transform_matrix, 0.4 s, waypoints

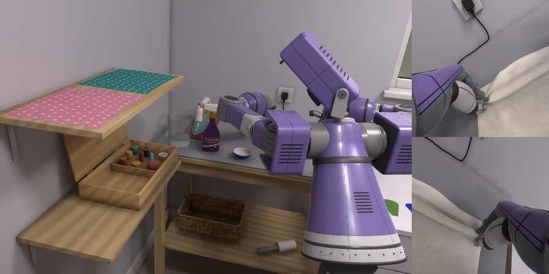R 596 -207 27, -7 2 -100, 94 -34 -7, 0, tips 15 42 125, 21 51 126, 7 51 126, -12 47 122. L 671 53 28, 3 -1 -100, -98 21 -4, 0, tips 14 -40 125, 22 -50 126, 4 -48 125, -13 -46 122. Base. Camera -860 556 676, 91 -12 -40, -11 -99 6
right matrix: 0.340 0.938 -0.065 0.596 0.940 -0.339 0.024 -0.207 0.001 -0.069 -0.998 0.027; gripper: 0.000; thumb: 0.015 0.042 0.125; index: 0.021 0.051 0.126; middle: 0.007 0.051 0.126; ring: -0.012 0.047 0.122
left matrix: -0.211 -0.977 0.034 0.671 -0.977 0.211 -0.007 0.053 -0.001 -0.035 -0.999 0.028; gripper: 0.000; thumb: 0.014 -0.040 0.125; index: 0.022 -0.050 0.126; middle: 0.004 -0.048 0.125; ring: -0.013 -0.046 0.122
base: 0.000 0.000 0.000

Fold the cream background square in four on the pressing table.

right matrix: 0.340 0.938 -0.066 0.598 0.940 -0.339 0.024 -0.208 0.000 -0.070 -0.998 0.026; thumb: 0.020 0.080 0.104; index: 0.019 0.027 0.114; middle: 0.005 0.039 0.119; ring: -0.012 0.048 0.122
left matrix: -0.210 -0.977 0.031 0.673 -0.978 0.210 -0.007 0.053 0.000 -0.032 -0.999 0.027; thumb: 0.020 -0.078 0.105; index: 0.018 -0.027 0.113; middle: 0.005 -0.037 0.119
